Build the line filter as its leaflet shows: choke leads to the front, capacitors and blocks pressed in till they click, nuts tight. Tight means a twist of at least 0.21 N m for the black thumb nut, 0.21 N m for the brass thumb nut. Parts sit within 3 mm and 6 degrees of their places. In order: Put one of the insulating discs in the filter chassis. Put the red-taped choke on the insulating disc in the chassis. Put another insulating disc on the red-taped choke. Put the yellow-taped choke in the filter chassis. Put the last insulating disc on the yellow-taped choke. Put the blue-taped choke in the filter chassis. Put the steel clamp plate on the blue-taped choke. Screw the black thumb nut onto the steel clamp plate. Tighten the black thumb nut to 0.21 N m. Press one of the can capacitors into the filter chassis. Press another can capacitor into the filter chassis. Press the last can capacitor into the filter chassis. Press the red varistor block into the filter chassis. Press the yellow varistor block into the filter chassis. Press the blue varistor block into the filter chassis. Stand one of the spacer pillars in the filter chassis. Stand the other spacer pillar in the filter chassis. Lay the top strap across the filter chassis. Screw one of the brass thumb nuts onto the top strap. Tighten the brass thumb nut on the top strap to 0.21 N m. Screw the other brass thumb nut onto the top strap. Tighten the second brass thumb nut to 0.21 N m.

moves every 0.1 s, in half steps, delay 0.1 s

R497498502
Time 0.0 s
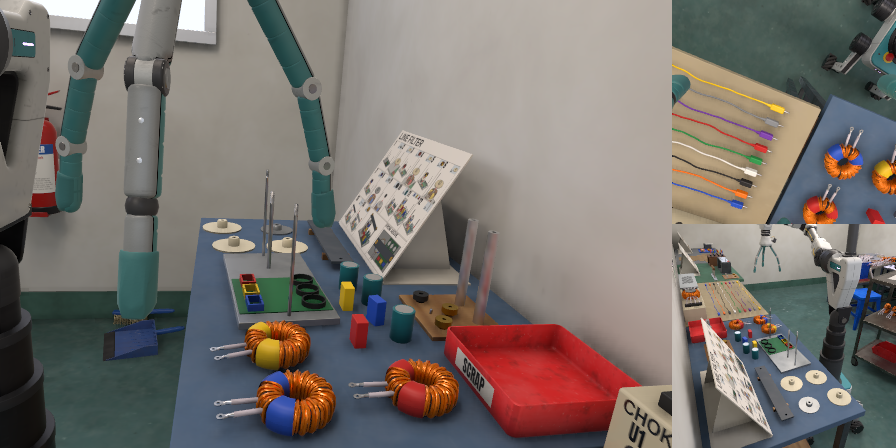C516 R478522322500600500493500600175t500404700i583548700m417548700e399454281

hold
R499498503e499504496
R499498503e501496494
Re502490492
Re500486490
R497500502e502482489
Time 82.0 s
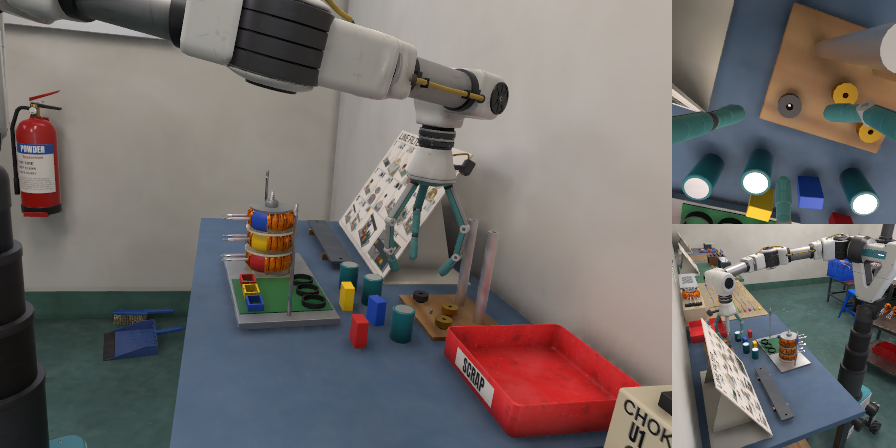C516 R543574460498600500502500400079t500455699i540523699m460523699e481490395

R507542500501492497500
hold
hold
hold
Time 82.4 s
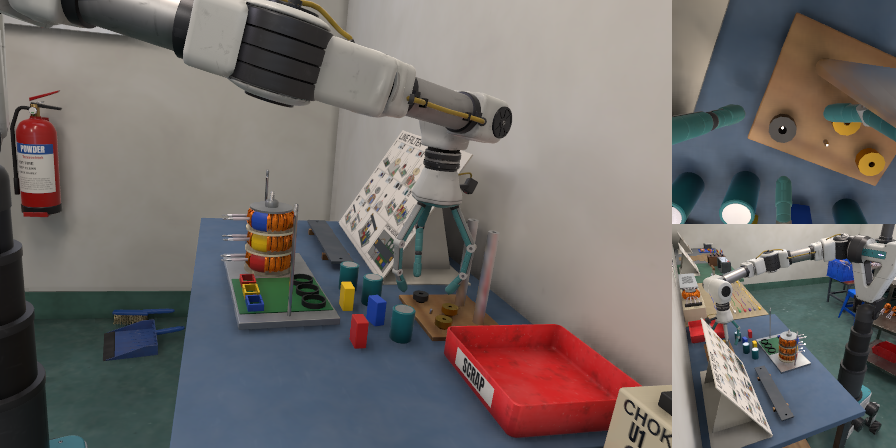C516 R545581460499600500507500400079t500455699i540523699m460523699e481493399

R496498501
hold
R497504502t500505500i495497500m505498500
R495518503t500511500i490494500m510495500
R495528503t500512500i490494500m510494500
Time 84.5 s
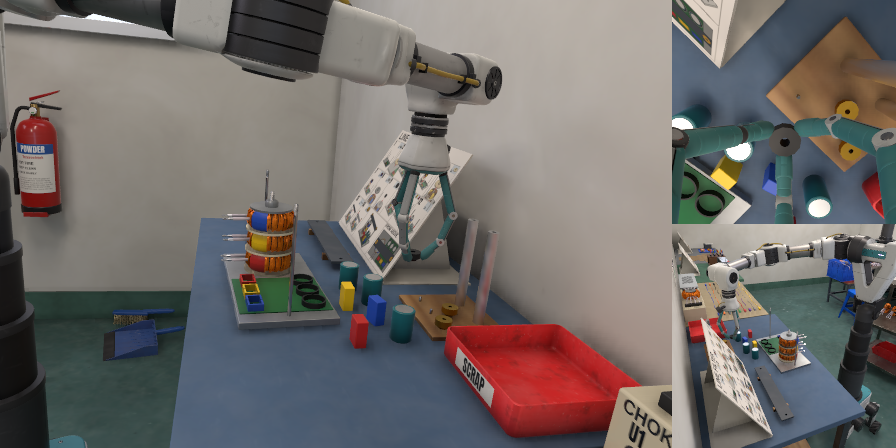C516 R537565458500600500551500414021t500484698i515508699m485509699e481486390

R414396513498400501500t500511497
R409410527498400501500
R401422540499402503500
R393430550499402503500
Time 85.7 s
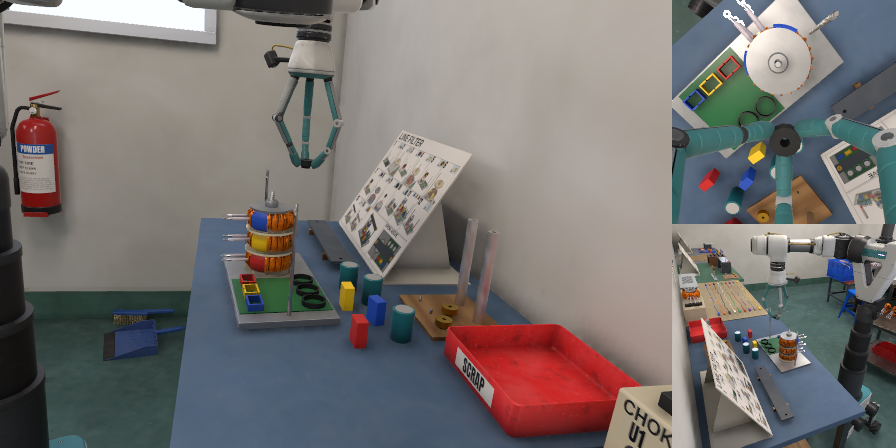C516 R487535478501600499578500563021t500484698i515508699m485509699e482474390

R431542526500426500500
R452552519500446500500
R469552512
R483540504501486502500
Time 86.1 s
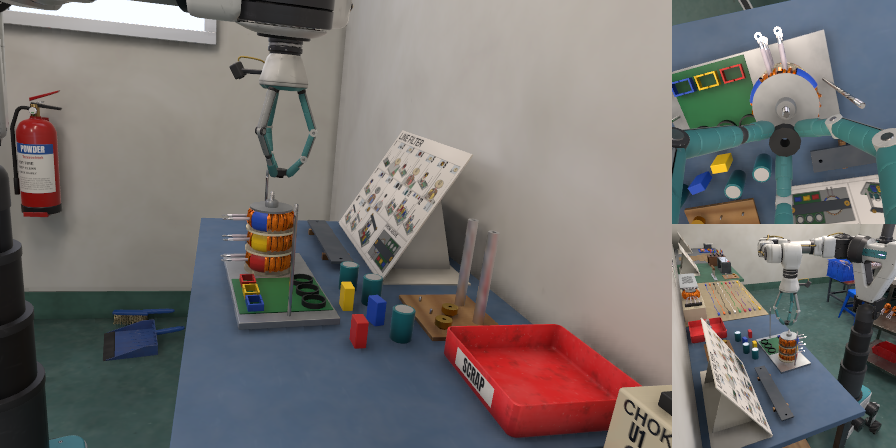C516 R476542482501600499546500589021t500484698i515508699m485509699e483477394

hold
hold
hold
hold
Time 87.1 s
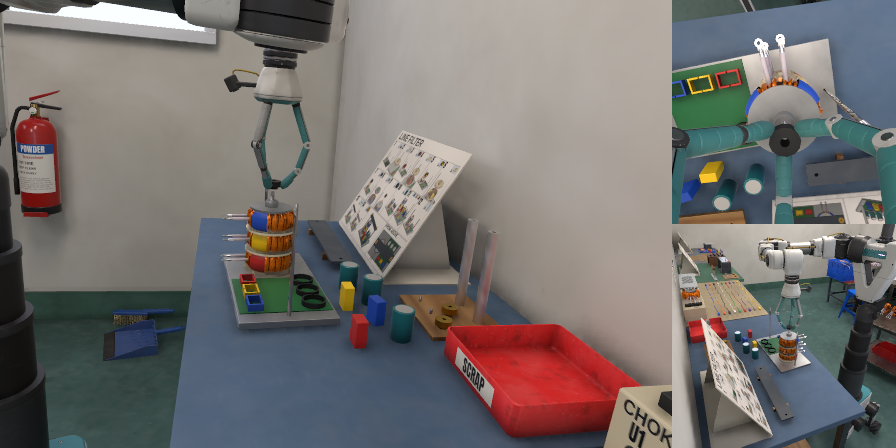C516 R474547482500600500543500590021t500484698i515508699m485509699e482480394

R496510501
R497510502
R498512501
R497510502
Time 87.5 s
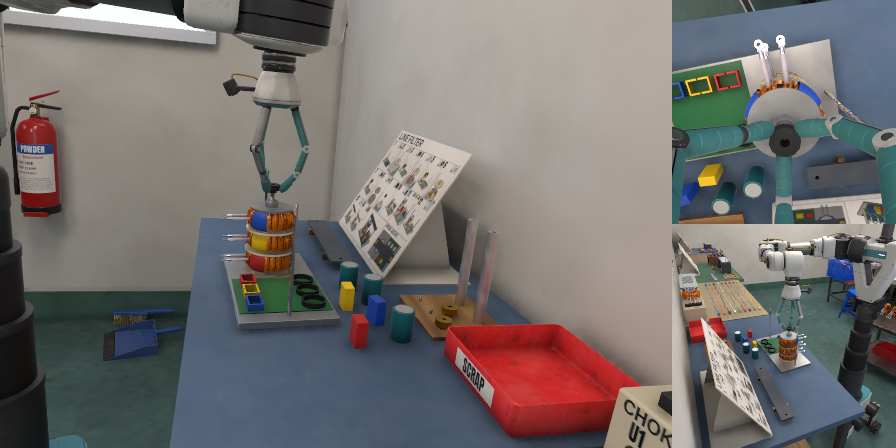C516 R474549482500600500543500590021t500484698i515509699m484509699e482480394

R497510502
R497508502
R498508501
hold
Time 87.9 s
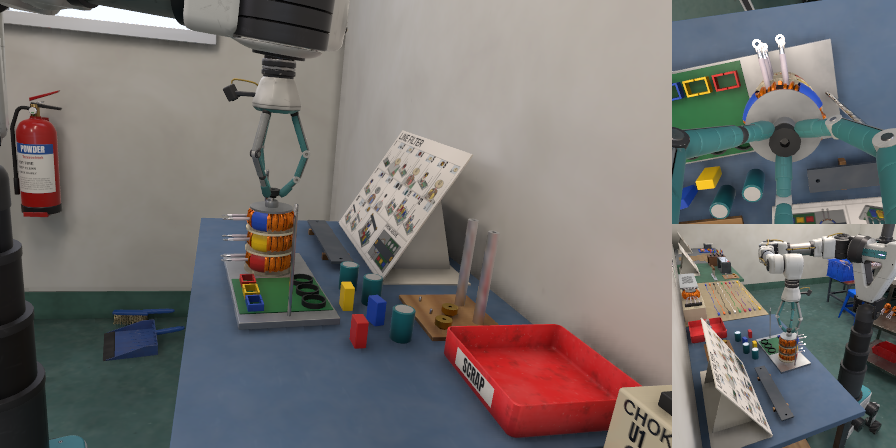C516 R474551482500600500543500590021t500484698i515509699m484509699e482481394

hold
R497498502
hold
hold
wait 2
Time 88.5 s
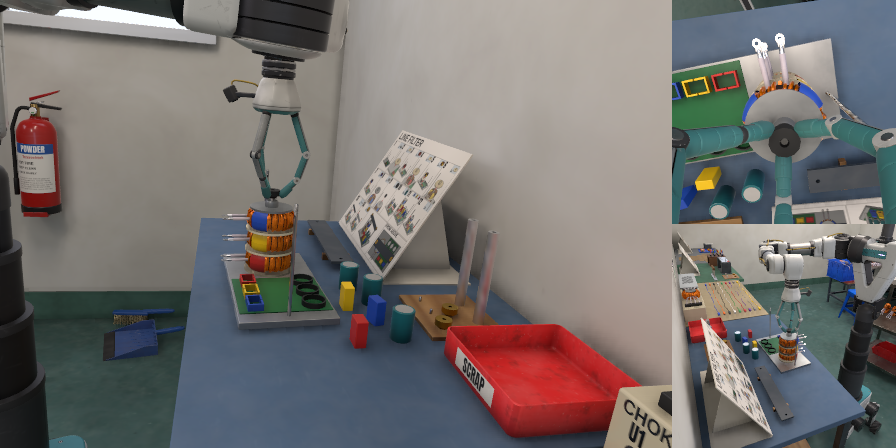C516 R474551482500600500543500590021t500484698i515508699m484509699e482482394

hold
R496498501500544500500t500512496i482492493m521489491
R497498499500590500500t500514495i480490492m523488490
R497498499500626500500
R497498499500638500500
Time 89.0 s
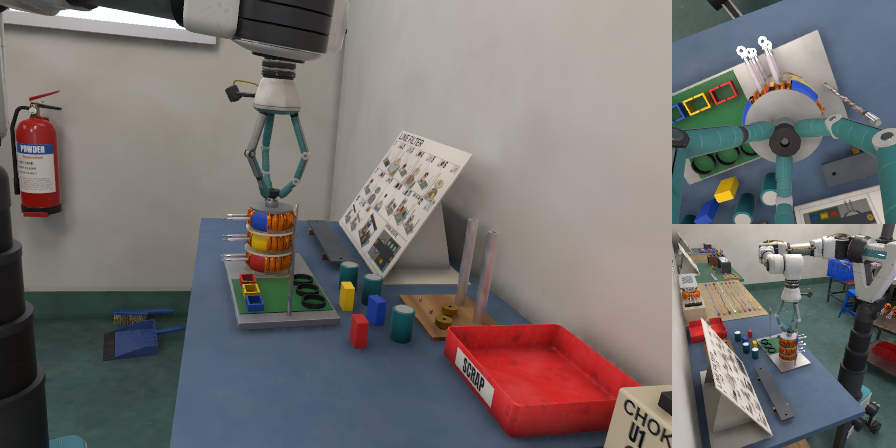C516 R474551482500600500567500574021t500484698i515508699m485509699e482482394

R496498498500640500500i478491492m522486491
R496496498500640500500i478492492m521486491
R496496498500642500500t500508498i484496495m515489494
R496498498498642501500t500510497i481495493m516488493e499502496
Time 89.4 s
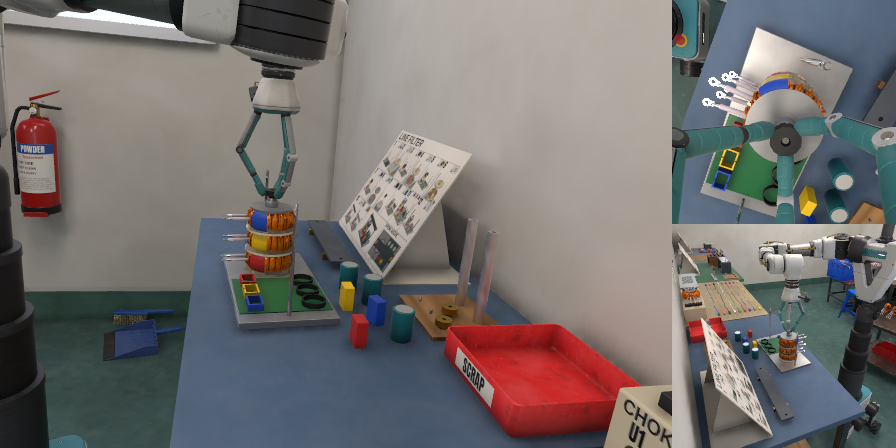C516 R474551482500600500600500503021t500484698i516508699m486510699e482483394

R496498498498642501500t500512496i478493492m518487492
R496498498500642500500t500514496i476492491m520485491
R496498498500642500500
R496498498500642500500i476493491
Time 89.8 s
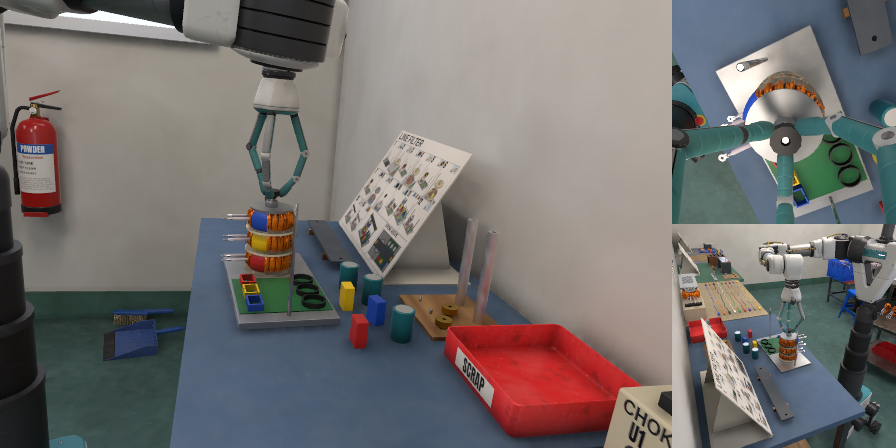C516 R474551482499600500578501437021t500484698i516508699m486509699e482484394

R496498498498642501500t500514495
R495498496498642501500
R493498497498642501500
R494498499499642498500
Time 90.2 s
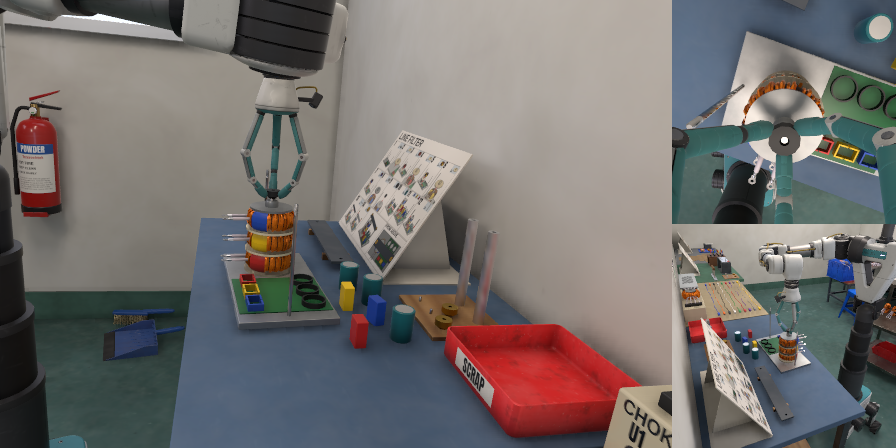C516 R474551482499600501498501400021t500483699i516507698m486508699e482486394

R494498499499640498500
R494498499500640500500e498504501
R494498499498642501500
R496498498498642501500
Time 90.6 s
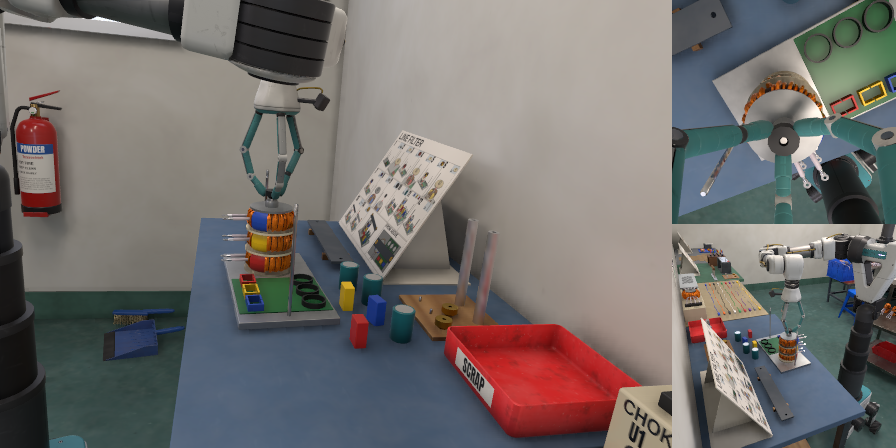C516 R474551482500600501426501433021t500483699i515507698m485508699e482487394

R494498499500642500500t500516495i478495492m521488491
R496496498500642500500
R494496499500642500500
R494498499500642500500
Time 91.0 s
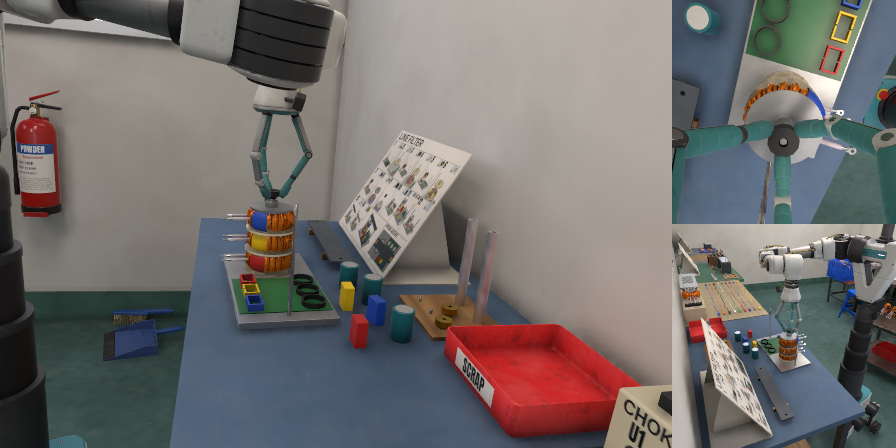C516 R475551482500600501400500508021t500484698i514508698m484508699e481489394

R496496501500642500500i480492493m523488491
R496496501500640500500e498508497
R496498501500640500500
R496498501500634500500
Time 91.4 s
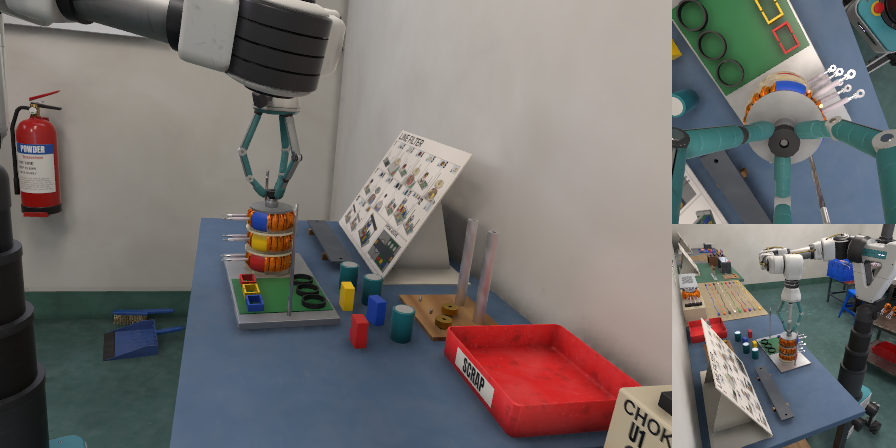C516 R474551482501600500437500577021t500484698i513509698m484508699e481491394

R496498501500598500500t499514495i480491492
hold
hold
hold
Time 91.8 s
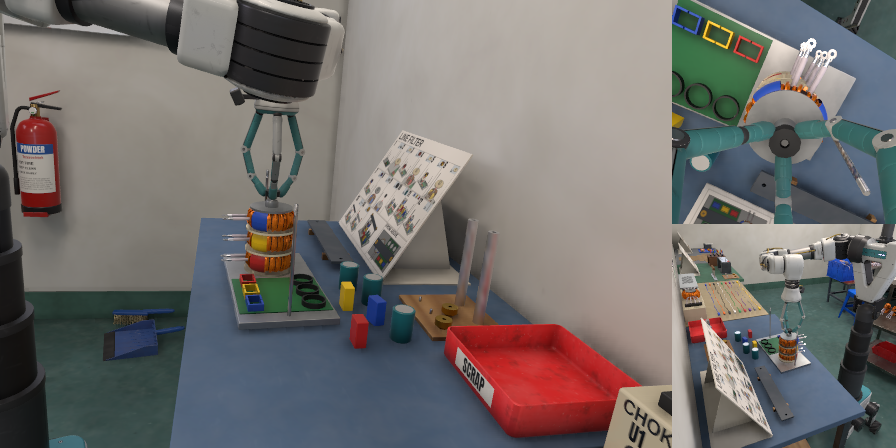C516 R474551482501600500483500599021t500485698i514509698m484509699e481492395

Rt499513496i480490492m523488491
hold
Rt500507498i490495497m512494496
R499496503t500500499i500501500m500499500
R499496503500488500500t500499500i501501500m499500500
R499498503500466500500t500499500i501501500m499501500
R498498501500434500500t500499500i501501500m498501500
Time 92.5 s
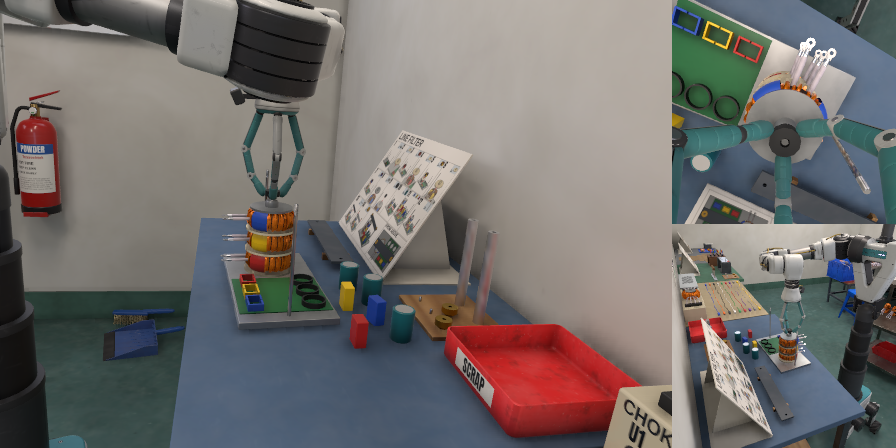C516 R474551482501600500481500598025t500483698i516510699m482509699e481492395

R498498501500400500500t500498500i502501500m498502500
R497498502500376500500
R497498502500362500500t500498500
R497498502500358500500t500498500i502500500e503484493
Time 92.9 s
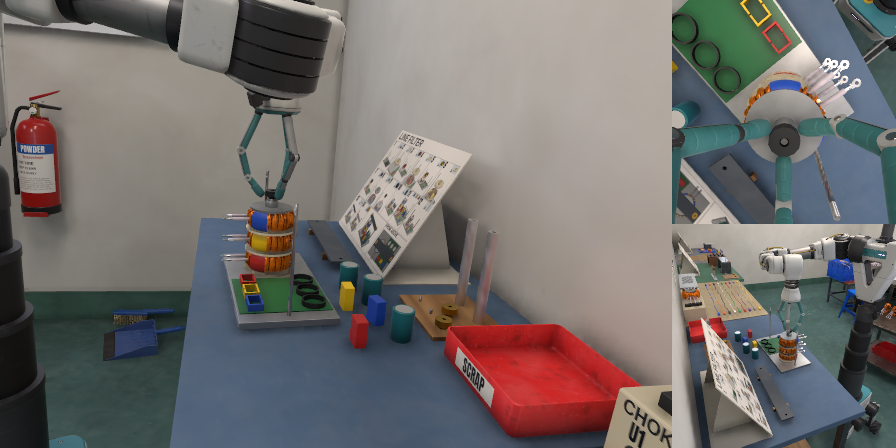C516 R475551482500600501431500573029t500480698i517511699m480511699e481491395

R496498501500356500500t500497501
R497498499500356500500i502500500
R498498501500356500500
R497498499500358500500t500499500
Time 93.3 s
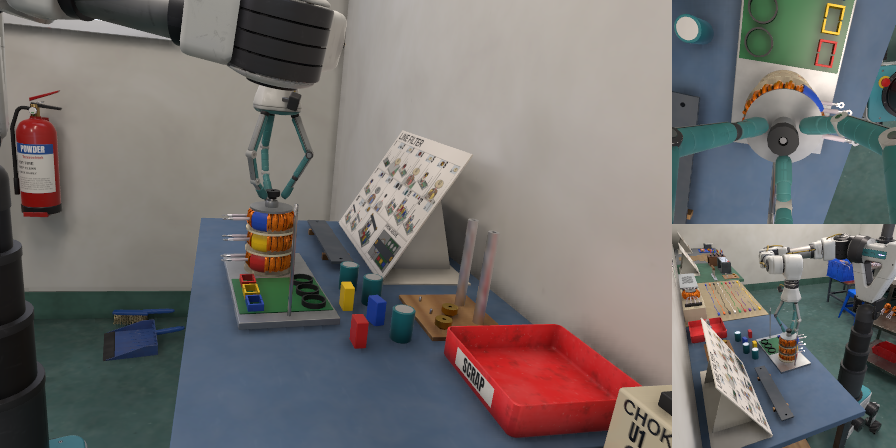C516 R474551482500600501400500499033t500477699i520511699m480511699e481489395

R496498501502358499500
R496496501502358499500
R498496501502356499500
R498496501500356500500
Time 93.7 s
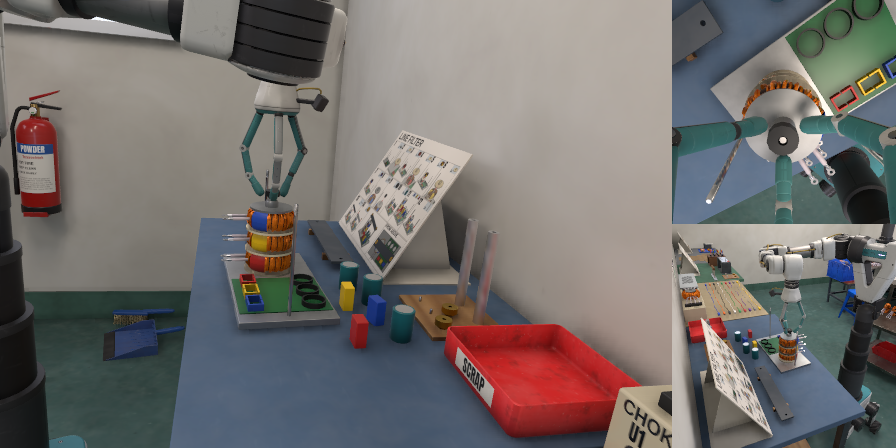C516 R474551482499600501425500434033t500477699i520511699m480511699e482488394

R498498501500356500500e501486494
R498498501500356500500
R500496500500356500500
R499496498500356500500
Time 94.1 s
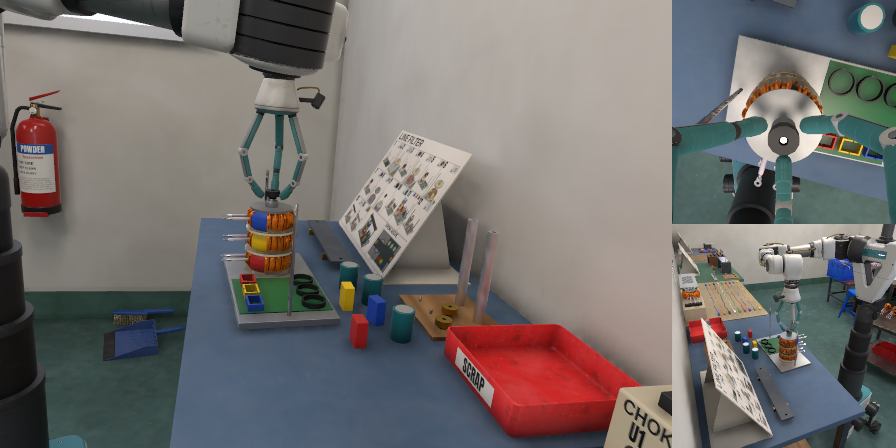C516 R475551482499600500508500400033t500476699i520511699m480511699e482486394

R497498499500358500500
R497498499502358499500
R497498502502356499500
R498498501500356500500
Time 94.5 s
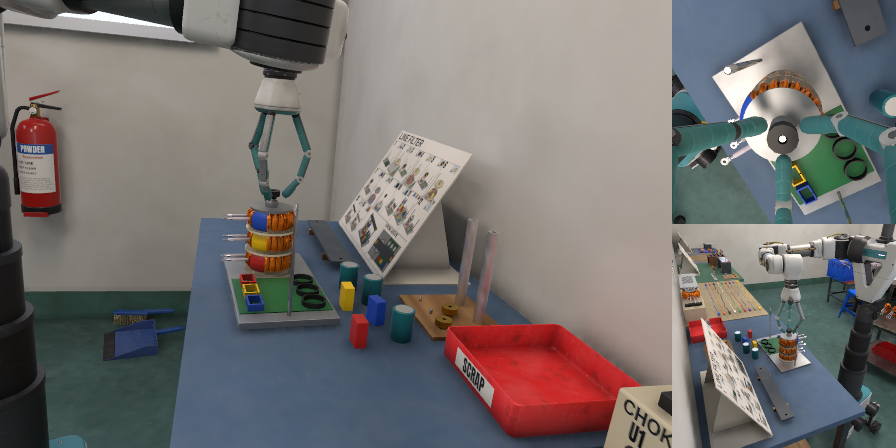C516 R475551482499600500578500438033t500476699i520511699m480511699e482484394

R498498501500356500500
R498500501500356500500
R497498499500356500500e500488493
R496498501500358500500
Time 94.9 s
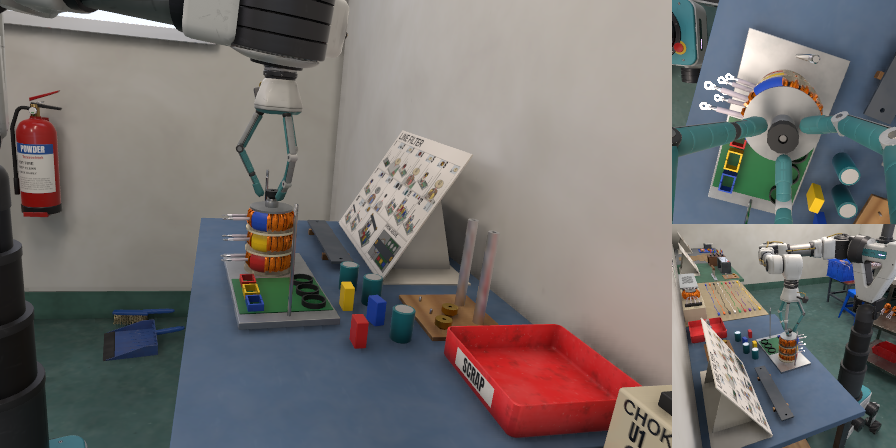C516 R475551482500600499599500516033t500476699i520511699m480511699e482484394

R496498501500358500500
R495500503500356500500
R497498502500356500500
R497498502500380500500
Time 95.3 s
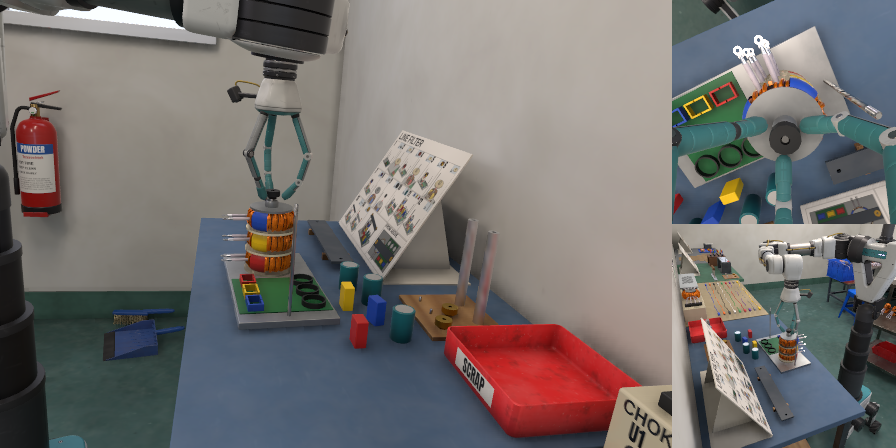C516 R475552482500600500556500583033t500476699i520511699m480511699e482482394

R497498502500426500500
R497498502500466500500
hold
hold
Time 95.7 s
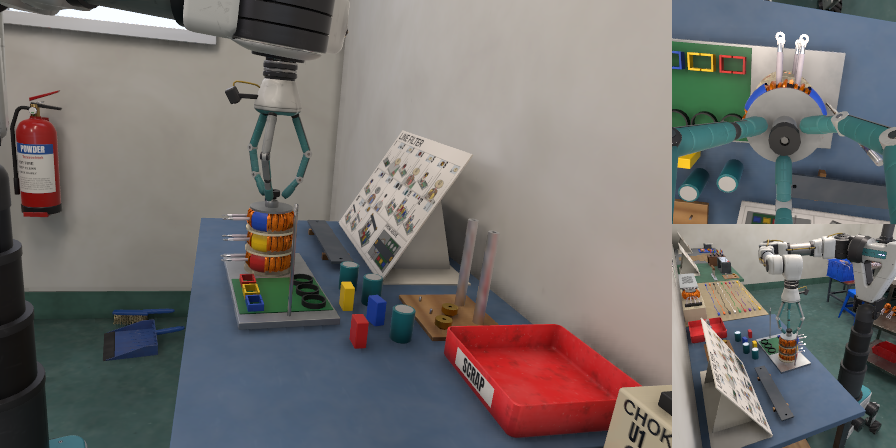C516 R475552482500600500517500599033t500476699i520511699m480511699e482482394

hold
R498498501499544498500t500502500i498499500m502499500
R498498501499588498500t500508500i494496500m507496500
R498498501500622500500t500511500i490495500m510494500
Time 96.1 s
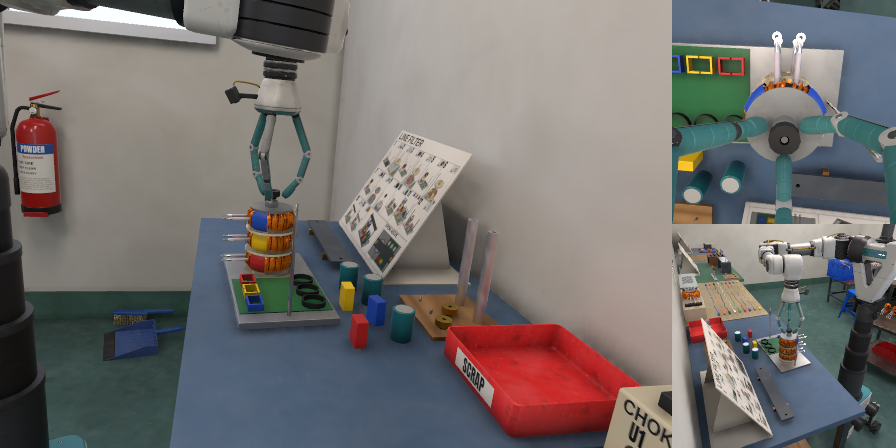C516 R475552482500600500521500598033t500477699i520511699m480511699e482482394

R496496501500634500500t500501500i499500500m501499500e499500496
R496496501500638500500t500506497i491496497m507496497
R496498501500640500500t500513494i483491492m516491492
R497498502500640500500t500517494i478488491m521488491
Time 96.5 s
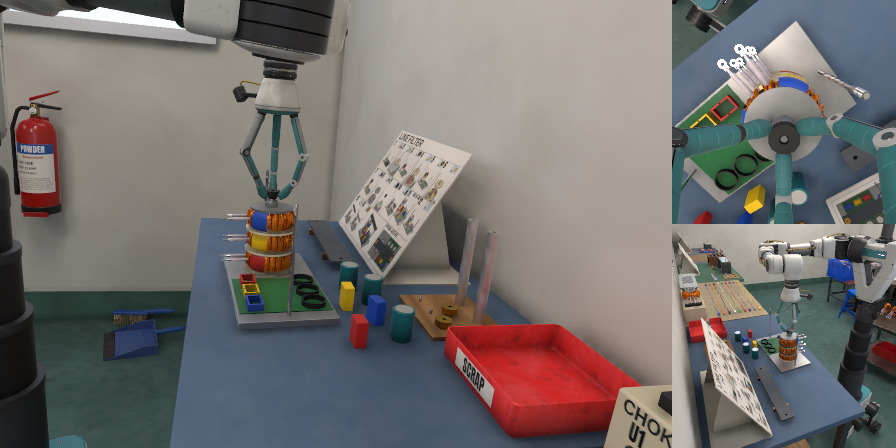C516 R475551482500600499586500551023t500482699i516509699m485508699e482482394

R498496501500638500500m520489491
R498496501500638500500m520490492
R498494501499638498500
R498494501499640498500
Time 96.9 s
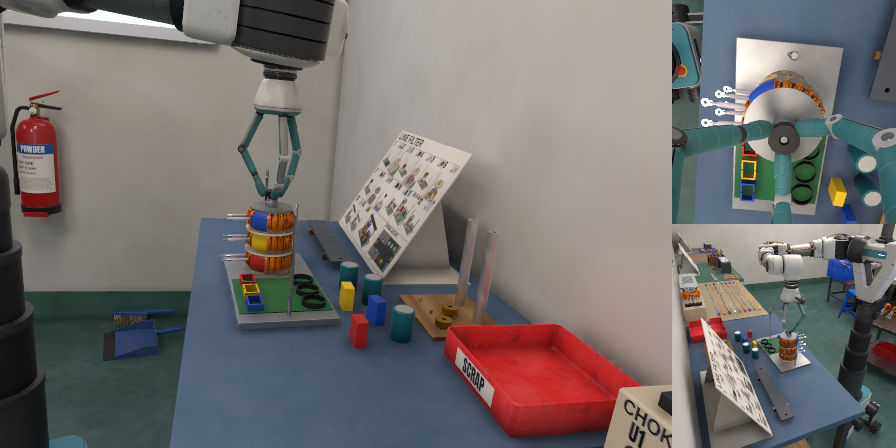C516 R475552482499600499597501475021t500483698i515508699m486507699e482484394

R498494501499640498500
R499496503502640499500
R501496502502640499500e498502494
R501496502501640497500i480487491m520491492
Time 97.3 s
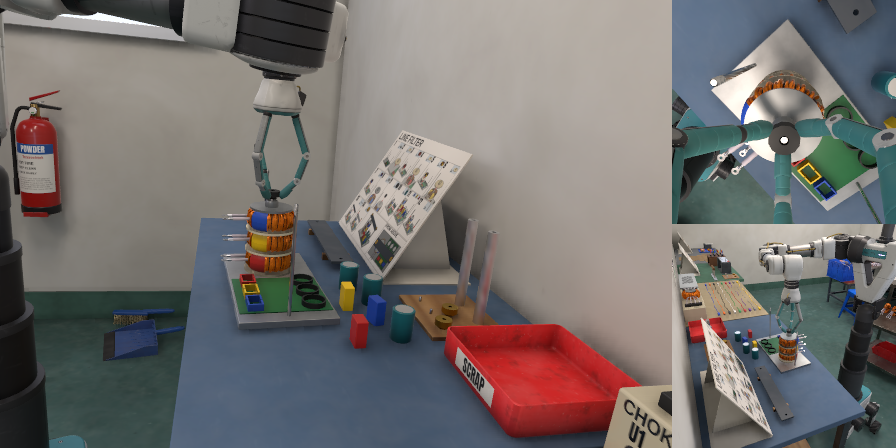C516 R474552482499600500549500413021t500483698i515509699m486507699e482485394

R501496502499638498500
R501496502499638498500
R501494502500640500500
R501494502500640500500
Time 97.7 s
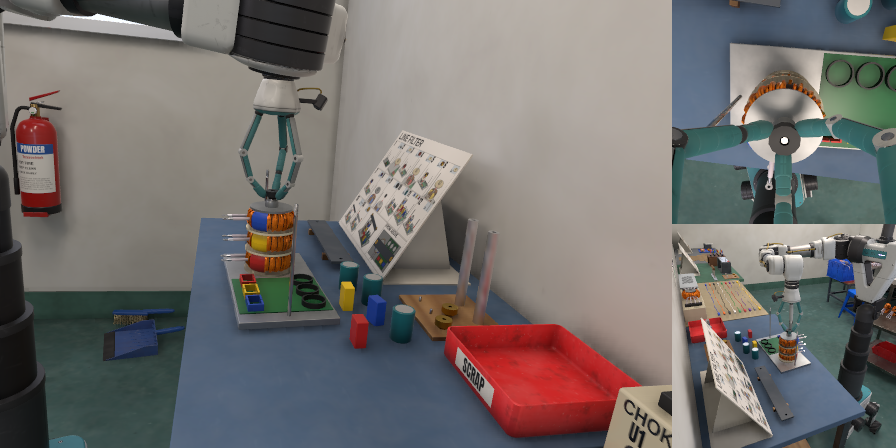C516 R474552482499600500473500404021t500483698i515509699m486508699e482486395

R501494502500640500500
R500496500499640498500
R499494498499640498500
R499494498499638498500e498504494
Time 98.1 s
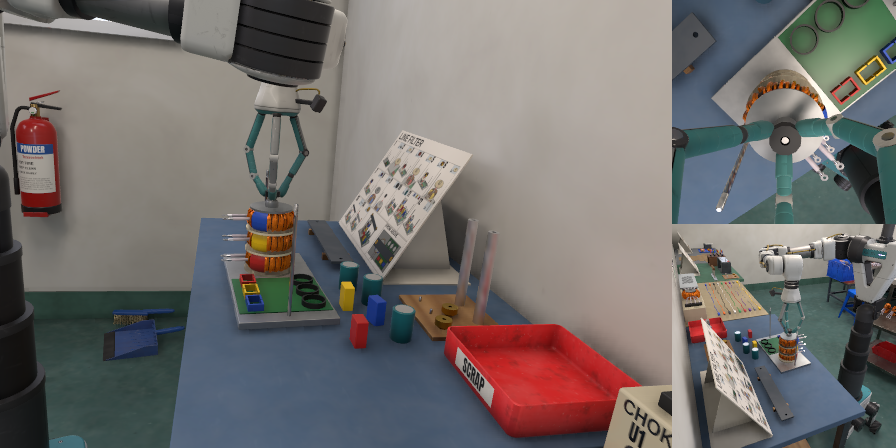C516 R474552483499600501412500453021t500483698i515509699m486508699e482488395

R499496498500638500500
R496496498500638500500
R496496498500640500500
R496494498500640500500
